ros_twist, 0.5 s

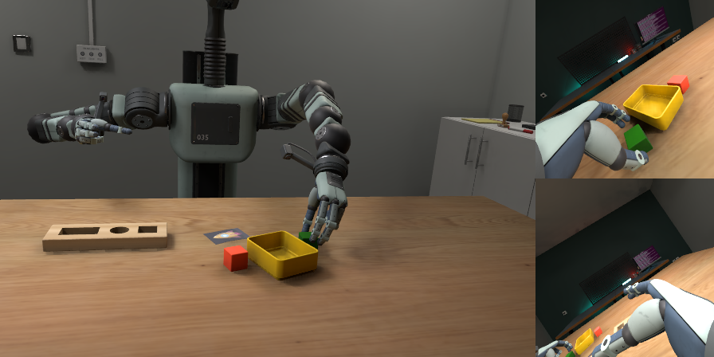R 463 -259 157, 61 79 -1, 79 -60 14, 81, tips 13 -11 103, 20 89 104, 5 89 105, -9 34 56. L 765 111 34, 16 -34 -93, -99 -3 -16, 51, tips 13 -8 105, 20 -71 106, 5 -71 105, -8 -34 55. Camera 1483 -137 332, -94 21 -26, 21 98 6

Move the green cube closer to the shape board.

right_twist: {linear: {x: 0.000, y: 0.000, z: 0.000}, angular: {x: 0.00, y: 0.00, z: 0.00}}
right_gripper: {position: 0.081}
right_thumb: {thumb_x: 0.000, thumb_y: 0.000, thumb_z: 0.000}
right_index: {index_x: 0.000, index_y: 0.000, index_z: 0.000}
right_middle: {middle_x: 0.000, middle_y: 0.000, middle_z: 0.000}
right_ring: {ring_x: 0.000, ring_y: 0.000, ring_z: 0.000}
left_twist: {linear: {x: 0.001, y: -0.003, z: -0.007}, angular: {x: 0.00, y: 0.00, z: 0.00}}
left_gripper: {position: 0.050}
left_thumb: {thumb_x: 0.000, thumb_y: 0.000, thumb_z: 0.000}
left_index: {index_x: 0.000, index_y: 0.000, index_z: 0.000}
left_middle: {middle_x: 0.000, middle_y: 0.000, middle_z: 0.000}
left_ring: {ring_x: 0.000, ring_y: 0.000, ring_z: 0.000}
